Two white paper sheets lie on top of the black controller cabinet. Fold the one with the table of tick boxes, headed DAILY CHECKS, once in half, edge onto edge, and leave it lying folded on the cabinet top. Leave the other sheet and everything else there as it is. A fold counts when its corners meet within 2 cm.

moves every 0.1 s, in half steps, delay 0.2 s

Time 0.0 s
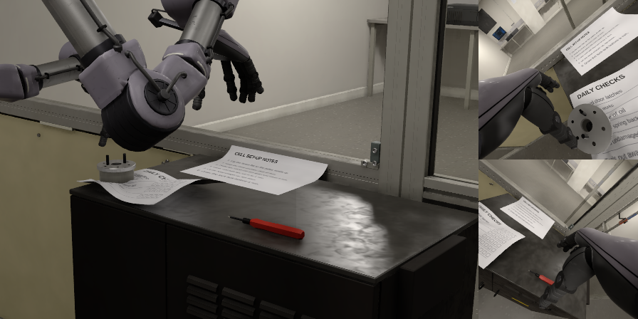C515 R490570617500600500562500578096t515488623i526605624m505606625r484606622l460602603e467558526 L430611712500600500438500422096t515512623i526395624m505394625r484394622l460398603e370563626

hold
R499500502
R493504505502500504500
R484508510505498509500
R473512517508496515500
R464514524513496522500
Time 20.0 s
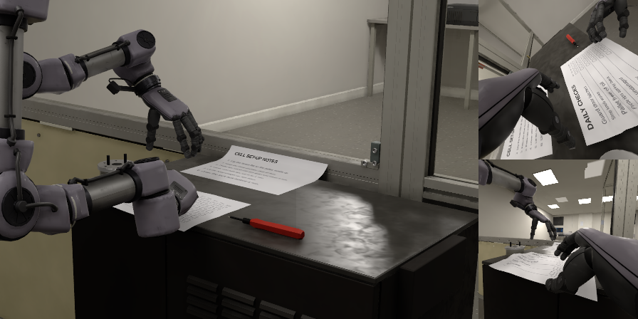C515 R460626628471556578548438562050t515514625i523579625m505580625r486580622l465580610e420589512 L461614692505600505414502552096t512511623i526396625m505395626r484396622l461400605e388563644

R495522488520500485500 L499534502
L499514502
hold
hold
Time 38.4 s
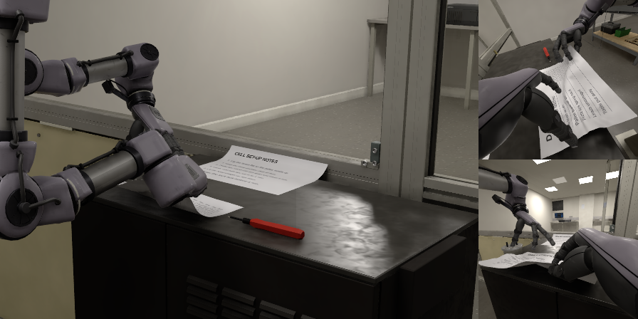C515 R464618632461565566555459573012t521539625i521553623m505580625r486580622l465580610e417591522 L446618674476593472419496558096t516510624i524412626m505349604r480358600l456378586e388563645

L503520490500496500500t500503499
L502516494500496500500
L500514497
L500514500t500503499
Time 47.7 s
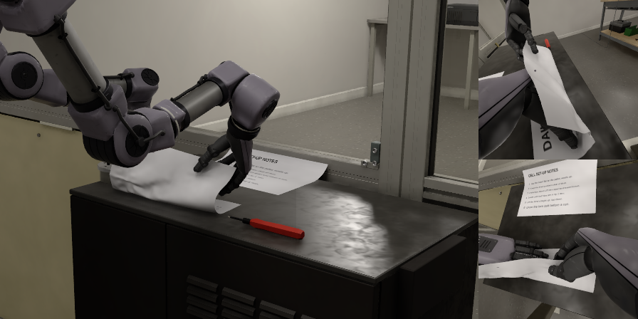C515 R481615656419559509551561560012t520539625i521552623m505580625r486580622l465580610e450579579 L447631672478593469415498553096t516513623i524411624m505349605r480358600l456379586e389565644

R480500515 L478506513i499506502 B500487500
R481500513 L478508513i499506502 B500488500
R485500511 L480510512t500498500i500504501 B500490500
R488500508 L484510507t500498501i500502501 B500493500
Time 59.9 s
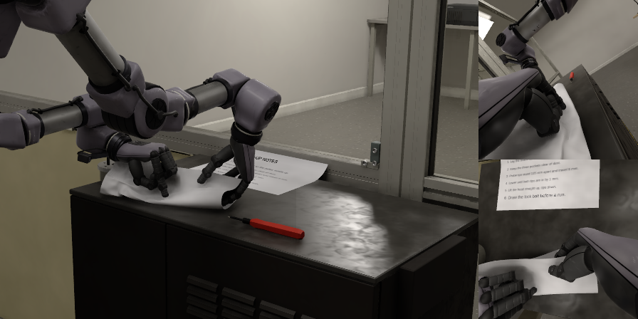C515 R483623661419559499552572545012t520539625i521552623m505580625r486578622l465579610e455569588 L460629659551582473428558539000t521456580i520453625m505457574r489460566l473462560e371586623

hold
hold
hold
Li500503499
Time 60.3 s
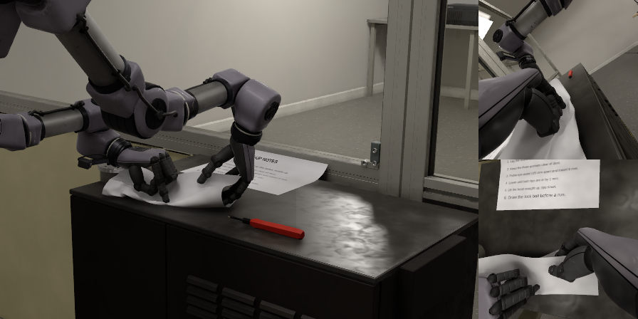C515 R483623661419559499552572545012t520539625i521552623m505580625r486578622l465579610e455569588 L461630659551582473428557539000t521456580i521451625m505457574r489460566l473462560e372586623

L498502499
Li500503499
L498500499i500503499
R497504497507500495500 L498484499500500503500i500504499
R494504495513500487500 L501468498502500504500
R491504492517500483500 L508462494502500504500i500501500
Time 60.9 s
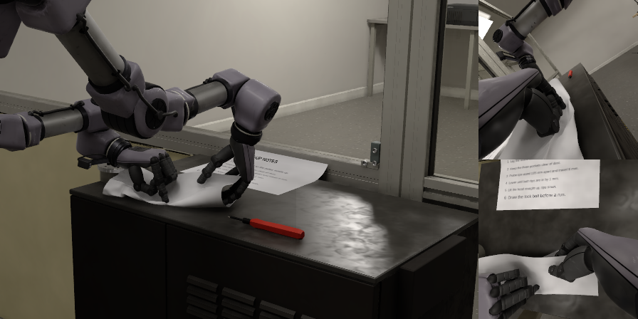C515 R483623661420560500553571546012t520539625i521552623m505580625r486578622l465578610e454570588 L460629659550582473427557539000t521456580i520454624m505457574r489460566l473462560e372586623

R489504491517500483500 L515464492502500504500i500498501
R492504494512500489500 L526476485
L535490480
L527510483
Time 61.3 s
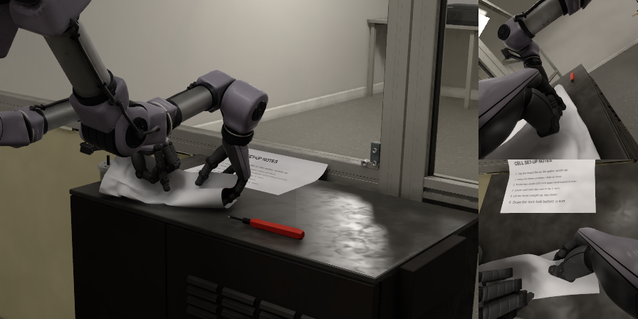C515 R481623660428569507561558553012t520539625i521552623m505580625r486579622l465578610e447576583 L463622657548584474426554540000t521456580i520454624m505457574r489460566l473462560e375585619

L511524493
L498532499
L498530499
L500524500
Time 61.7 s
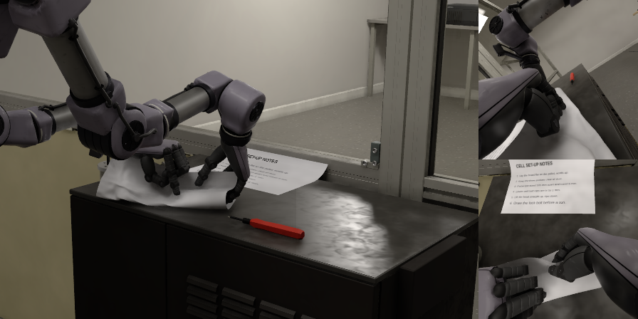C515 R481623660428570507562558553012t520539625i521552623m505580625r486578622l466578610e446576583 L467627655548584474426554540000t521456580i520453624m505457574r489460566l473462560e377584619

L498520499
L498512499
hold
hold
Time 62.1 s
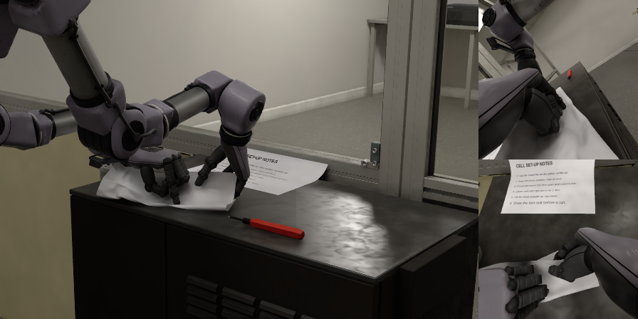C515 R481623660428570507562558553012t520539625i521552623m505580625r486578622l466578610e446576583 L467630654548584474426555540000t521456580i520453625m505457574r489460566l473462560e377584620

hold
R501498498t494487499i501516503m500486500r501487500l502490499
R504492498t493481499i502522503m500490500 L498502499
R511486499t494478499i502525502m500497500r500495500l501496499
R517484501501498498500t499486500i501513500m500506500r499507500l499507500
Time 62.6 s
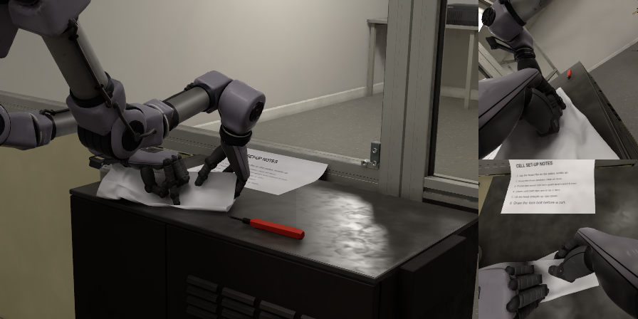C515 R482623660428569507561558553017t517534624i522559624m505572626r487572622l467572610e447576583 L467630654548584474426554540000t521456580i520453625m505457574r489460566l473462560e377584620

R522480505504488493500t501491501i501507500m500510500r499511500l498511500
R525478508507478485500t501492501i501506500m500510500r499512500l498511500
R529476509510474482500t501493500i501506500m500508500r499509500l499506500
R526478506511474481500l499503500
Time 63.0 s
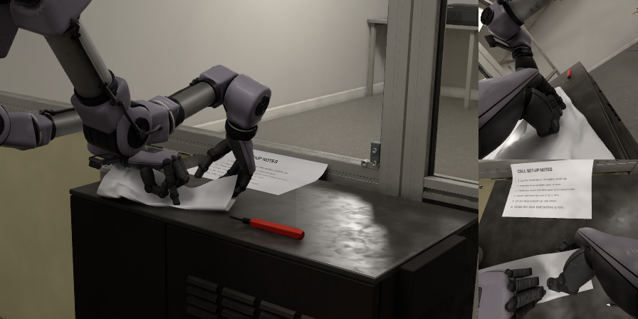C515 R486619661430572504560555558049t515515624i523579625m505578626r487577622l465578609e450574584 L467631654548584474426554540000t521456580i520453625m505457574r489460566l473462560e377584620

R519480503511472481500t500498500l499503500 L500502500
R510484498510472479500r500501500
R504488495508472481500l500501500
R500488494510472482500
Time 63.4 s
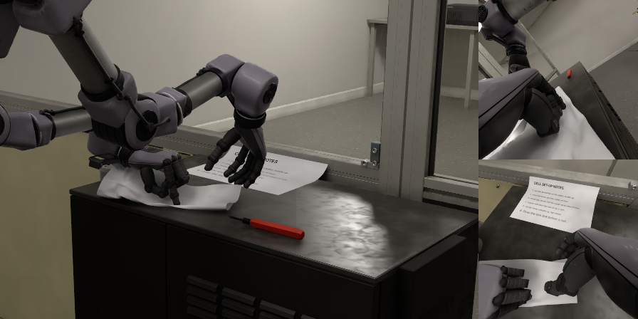C515 R491615662442581497553541574060t515509624i524584625m505584626r486584622l464584609e452573585 L467631654548584474426555539000t521456580i520452625m505457574r489460566l473462560e377584620

R498488493510474482500
R499488492511474481500
R499488492511472481500
R501490493510472482500 Li500502499
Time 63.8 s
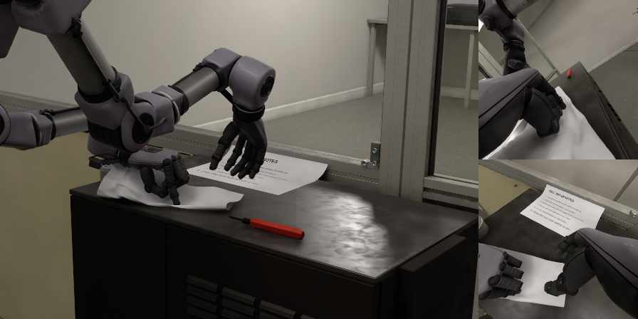C515 R492613660455589493542528586060t515509625i524584625m505584626r486584622l464585609e449575584 L467631654548584474426555539000t521456580i520452625m505457574r489460566l473462560e377584620

R500490494508472481500
R499488492508472481500
R499488492510474482500
R499490492510472482500 Li500503499
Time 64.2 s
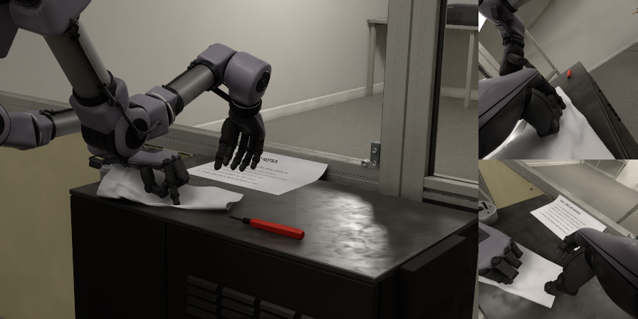C515 R492610659470595492526517595060t515509625i524584625m505584626r486584622l464585609e447576583 L467631654548584474426555539000t521456580i520453624m505457574r489460566l473462560e377584620

R499490492510472482500
R499488492510472482500
R501488490508472481500 Li500502499
R499490492510474482500
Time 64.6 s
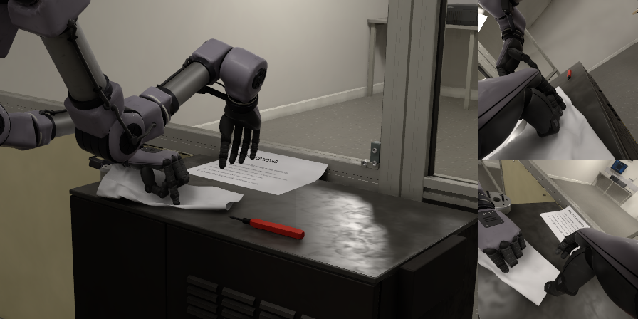C515 R493608657485599494508507599060t515509625i524584625m505584626r486584622l464585609e445578581 L467630654548584474426555539000t521456580i520453624m505457574r489460566l473462560e377584620

R495496491513476487500
R492500485518474494500
R489506483522476502500
R487510481523478506500
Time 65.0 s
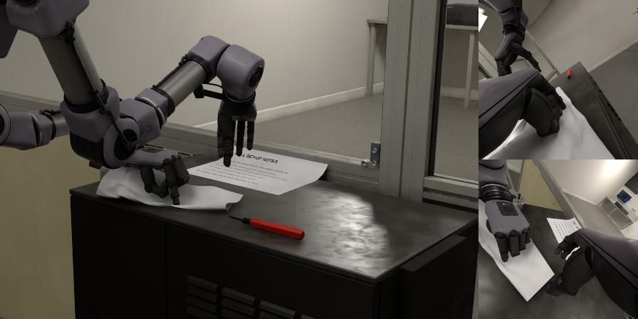C515 R493606655498600502488498599060t515509625i524584625m505584626r486584622l464585609e444581577 L467631654548584474426555539000t521456580i520453624m505457574r489460566l473462560e377584620

R484512482526478509500
R483514480527478512500
R483514480525478511500
R484512482525478511500 Li500502499
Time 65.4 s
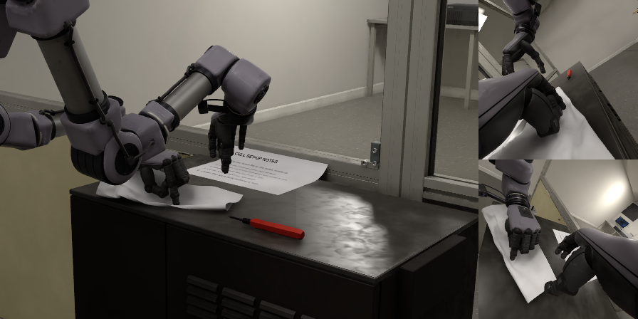C515 R489608652492598519472479594060t515509625i524584625m505584626r486584622l464585609e448586565 L467631654548584474426555539000t521456580i520453624m505457574r489460566l473462560e377584620

R483512483527478512500 Li500503499
R484514482527478512500 Li500504498
R484514482525478511500 Li500505498
R486514483524480509500
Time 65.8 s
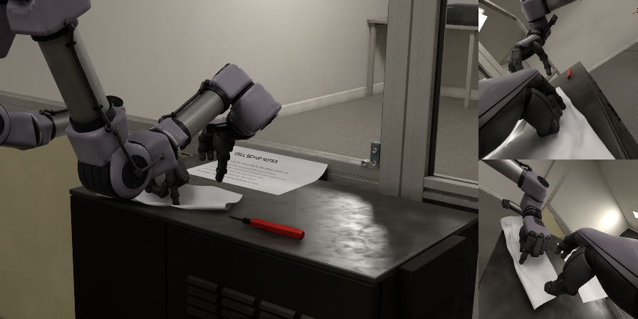C515 R485610649480592535459460582060t515509625i524584625m505584626r486584622l464585609e453588555 L467630654548584474426555539000t521456580i520454624m505457574r489460566l473462560e377584620

R491508489515488507500 Li500505498
hold
Li500505497
hold
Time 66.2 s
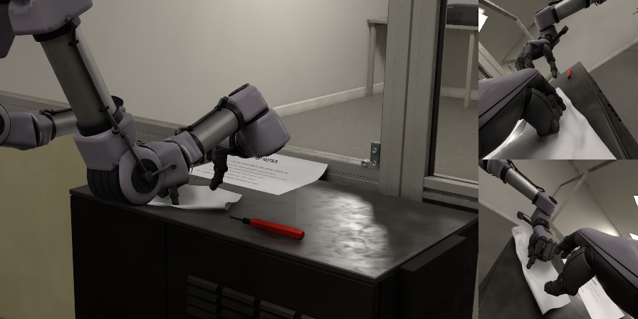C515 R483612646471585544453447571060t515509625i524584625m505584626r486584622l464585609e457588550 L467630654548584474426555539000t521456580i520456623m505457574r489460566l473462560e377584620

Li500504498
Rt506503501i500505500m500502500 Li500504498
Rt533521498i502519497m500514501r499506500l500501500
Rt552545484i504540487m500539497r498517499l498509497 Li500505498
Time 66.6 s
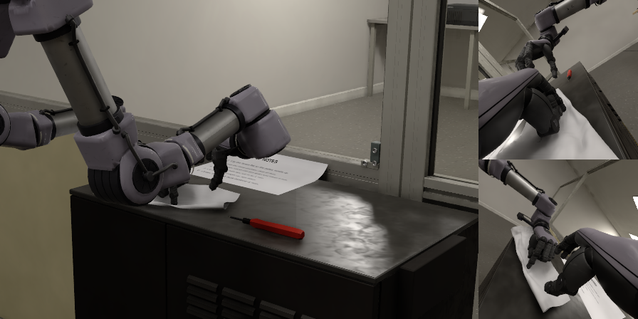C515 R483612646471585544453447571060t515509625i524584625m505584626r486584622l464585609e457588550 L467630654548584474426555539000t521456580i520459621m505457574r489460566l473462560e377584620

Rt546565466i505548476m500556484r496537492l495523490
Rt511571455i504535478m500546481r495551478l493530482
Rt488551466i502515488m500524485r497534483l494526480
Rt484526483i501507493m500510491l498511491
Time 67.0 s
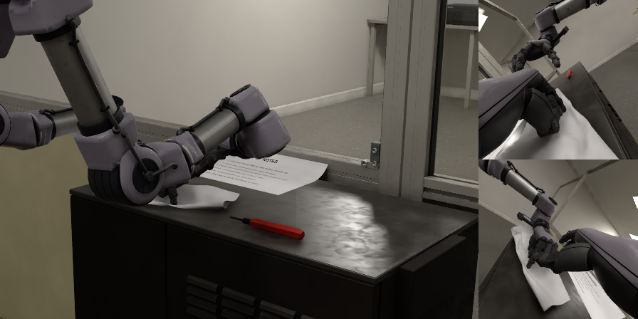C515 R483612646471585544453447571054t574564601i529631608m505634618r483614618l460602603e457588550 L467630654548584474426555539000t521456580i520460621m505457574r489460566l473462560e377584620

Rt490508496i500499501m500503497r499506494l499504496 Li500503498
Rt496493506i497476519m500477514r501493505l500498502
Rt492478512i494442530m500429517r505453518l505476514 Li500502499
Rt483464511i492424521m500403482r508411498l513437507
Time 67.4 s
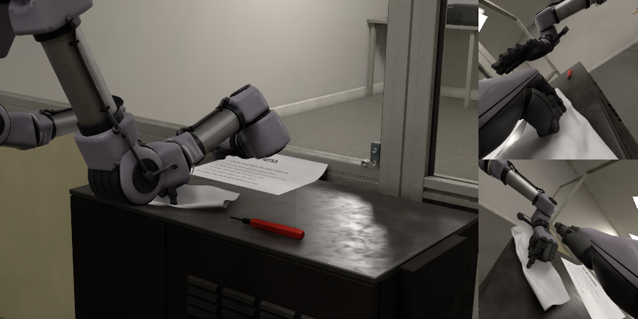C515 R483612646471585544453447571027t558602576i530639601m505649607r480641602l456619590e457588550 L467630654548584474426555539000t521456580i520461621m505457574r489460566l473462560e377584620

Rt471456501i493432505m500426454r507416459l515427477
Rt473465495m500468458r503453451l510450456
Rt481478494r500488470l503483465 Li500501499
Rt490490496m500498493
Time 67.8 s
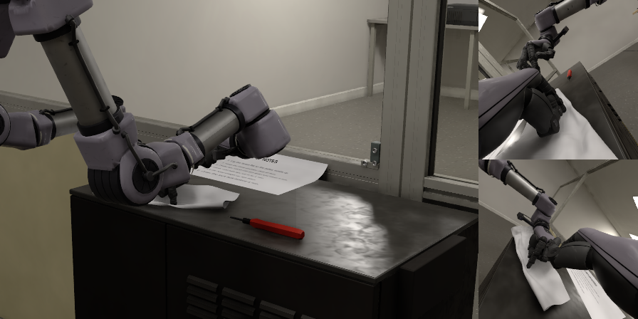C515 R483612646471585544453447571000t535560586i521556627m505546587r489544586l472545585e457588550 L467630654548584474426555539000t521456580i520460621m505457574r489460566l473462560e377584620

Rt492498494i500502501m500500496r500500494l500499495
R499502502t494500498i500502501l500500498 L497504500
R496502505t499500498 L496504505 B499498500
R492500509t499500498 L492504509 B498495500
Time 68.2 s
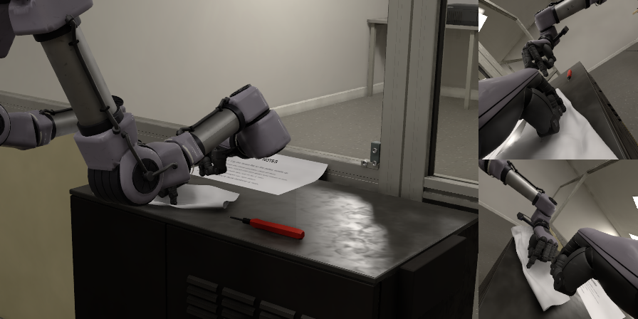C515 R483612646471585544453447571000t522544583i520546624m505543575r489540567l473537560e457588550 L467630654548584474426555540000t521456580i520460621m505457574r489460566l473462560e377584620

R491500514 L490504512i500503499 B497492500
R490500515 L490504515 B497490500
R487500518 L487504518i500503498 B496489500
R485500521 L485504521 B495488500
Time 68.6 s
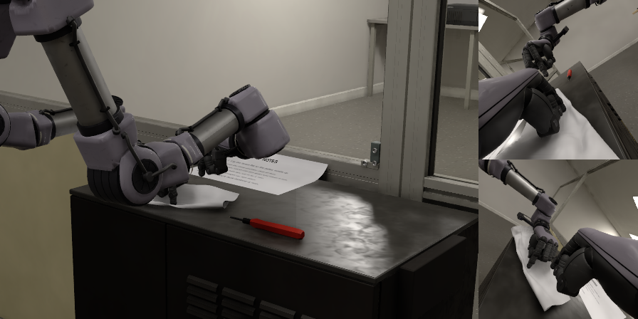C515 R482612647471585544453447571000t521544581i520547624m505544575r489540566l473538560e457587550 L467630655548584474426554540000t521456580i520460621m505457574r489460566l473462560e378584620

R484500526 L482504524i500502499 B495486500
R484500526 L481504526 B495485500
R485500524 L484504526 B495486500
R482500524 L482504524i500502499 B495486500
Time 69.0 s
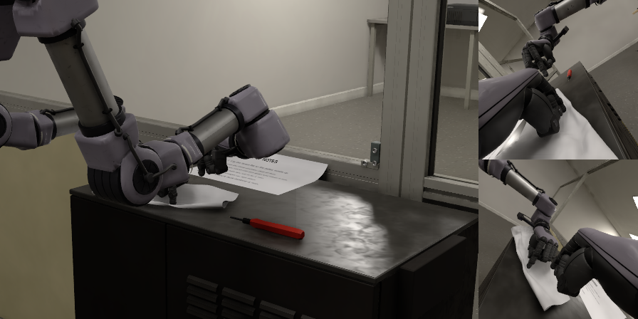C515 R482612647471585544453447571000t521544581i520547624m505544575r489540566l473538560e457587550 L467630655548584474426555539000t521456580i520461621m505457574r489460566l473462560e379584619

R484502523 L484504523 B495487500
R488500521 L486504520 B496488500
R487500518 L487504518 B496489500
R490500515 L489504517i500501500 B497491500
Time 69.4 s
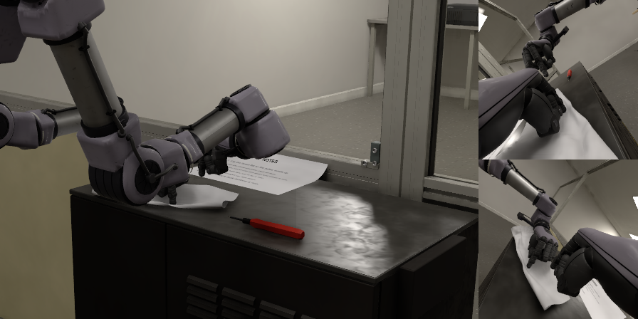C515 R483612646471585544453447571000t521544581i520547624m505544575r489540566l473538560e457586550 L467630654548584474426554540000t521456580i520462620m505457574r489460566l473462560e380583618

R494500510 L491504511 B498494500
R496500507 Li500500499 B499496500
R496500505 Li500501499
L498504499i500499500
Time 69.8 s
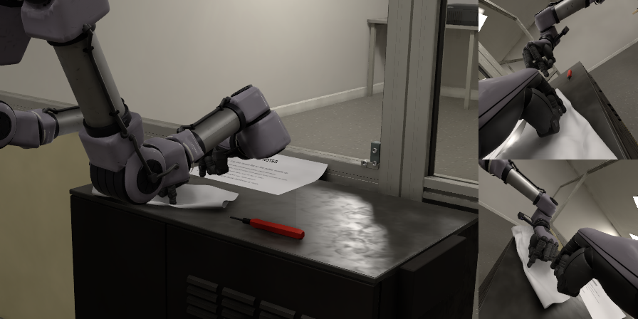C515 R483612646471585544453447571000t521544581i520547624m505544575r489540566l473538560e458585549 L467630655548584474426554540000t521456580i520461621m505457574r489460566l473462560e381583617

Li500499501
L498504499
hold
hold
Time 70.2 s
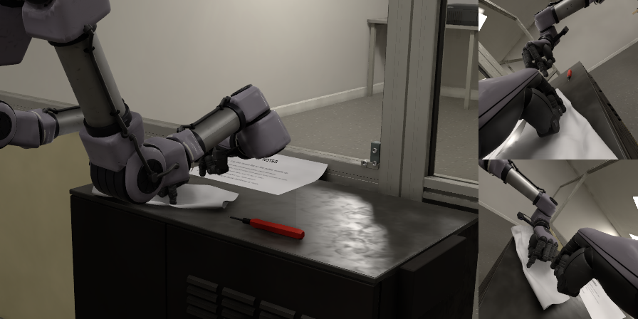C515 R483612647471585544453447571000t521544581i520547624m505544575r489540566l473538560e458585550 L467630655548584474426554540000t521456580i520460621m505457574r489460566l473462560e381583618

R495524506 L500500500
R490546512
R487554513 Li500499500
R491548511
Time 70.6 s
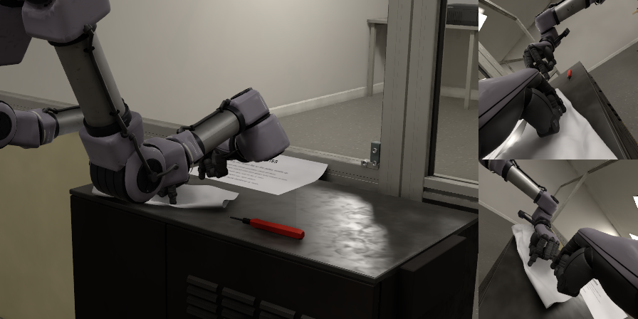C515 R482617648471585544453447571000t521544581i520547624m505544575r489540566l473538560e457585551 L467630655548584474426554540000t521456580i520461621m505457574r489460566l473462560e381583618

R495538506
R499530502
R500526500
R501524498
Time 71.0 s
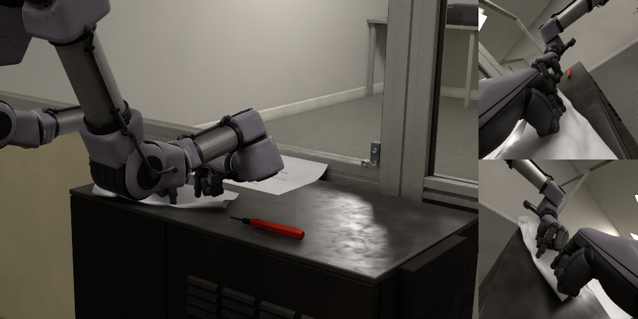C515 R480626649470585544453447571000t521544581i520547624m505544575r489540566l473538560e458584552 L467630655548584474426554540000t521456580i520460621m505457574r489460566l473462560e381583618

R500518500 L500488500i500501500
R500516500 L498478499502500501500
R500510500 L491474495505496509500i500496502
L485478496510494519500i501493503
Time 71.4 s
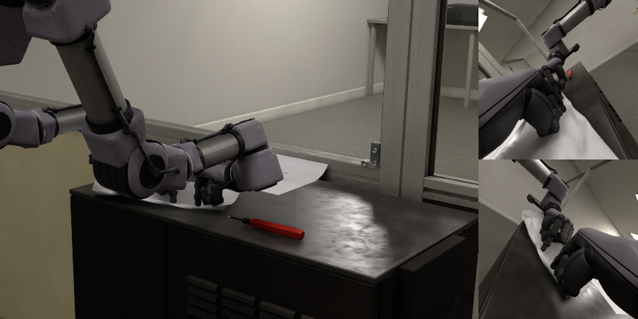C515 R480630649471585544453447571000t521544581i520547624m505544575r489540566l473538560e458584553 L467628655548584475426554540000t521456580i520460621m505457574r489460566l473462560e381583617

L491494492512496523500
L498514493510498522500i500496502
L499526492
L498526493502500504500
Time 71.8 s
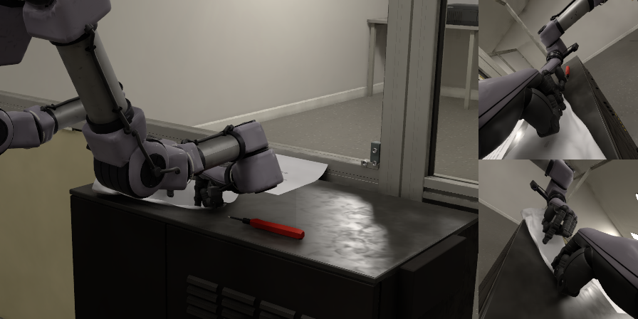C515 R480630649471585544453447571000t521544581i520547625m505544575r489540566l473538560e459584553 L464627654535592483418539541000t521456580i520453624m505457574r489460566l473462560e382585610

L498518496
L500502497
L495484503502500504500
L488470508505500507500
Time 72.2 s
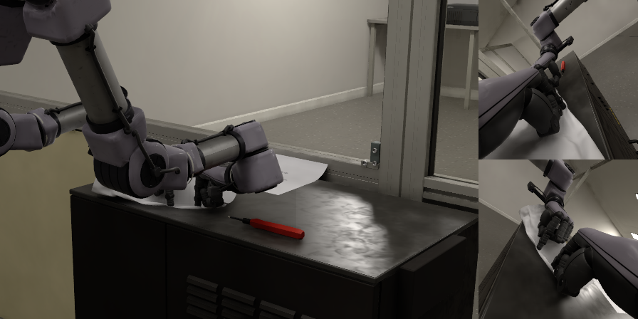C515 R480630649471585544453447571000t521544581i520547625m505544575r489540566l473538560e459584553 L464630653534593483417537541000t521456580i520453625m505457574r489460566l473462560e383585609

L480474512505500509500
L475488511505500512500
L483506504505500512500
L494518495504500508500
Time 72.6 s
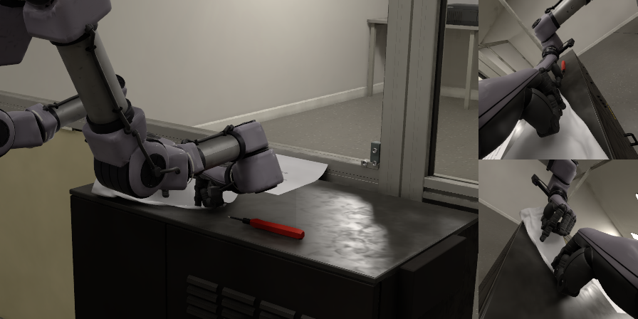C515 R480630649471585544453447571000t521544581i520547625m505544575r489540566l473538560e459584553 L460626655527595487414530542000t521456580i520453625m505457574r489460566l473462560e382585609

L499524489
L499522492502500501500
L500514494
hold
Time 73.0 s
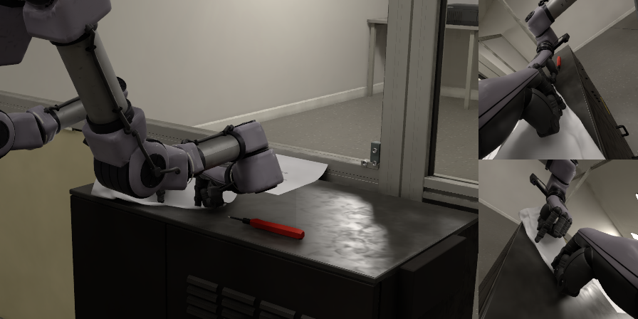C515 R480630649471585544453447571000t521544581i520547625m505544575r489540566l473538560e459584553 L459630654524596489413526543000t521456580i520453624m505457574r489460566l473462560e383585607

hold
Ri500499500 L498504499
hold
hold
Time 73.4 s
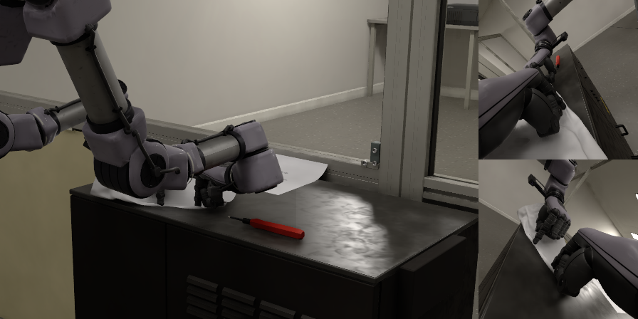C515 R480630649471585544453447571000t521544581i520547625m505544575r489540566l473538560e459584553 L459630653523597489413526543000t521456580i520453624m505457574r489460566l473462560e383585606

hold
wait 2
L498500499
L498490499
L497478500
